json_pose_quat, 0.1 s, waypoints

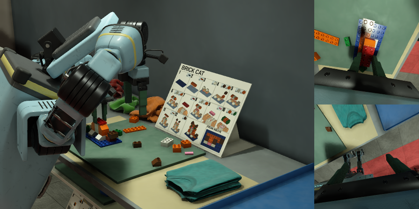R 316 -294 1139, 0 0 -100, 0 -100 0, 110. L 370 294 894, 0 0 -100, -98 -19 0, 31. Base. Camera -165 -1648 1613, 36 88 -31, 92 -38 -1
{"right": {"position": [0.316, -0.294, 1.139], "rotation": [0.000, -1.000, 0.000, -0.001], "gripper": 0.110}, "left": {"position": [0.370, 0.294, 0.894], "rotation": [0.000, 0.771, -0.636, -0.001], "gripper": 0.031}, "base": [0.000, 0.000, 0.000]}

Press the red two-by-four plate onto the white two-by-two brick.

{"right": {"position": [0.317, -0.294, 1.139]}, "left": {"position": [0.370, 0.295, 0.883], "rotation": [0.003, 0.771, -0.637, 0.000], "gripper": 0.021}, "base": [-0.001, 0.000, 0.000]}
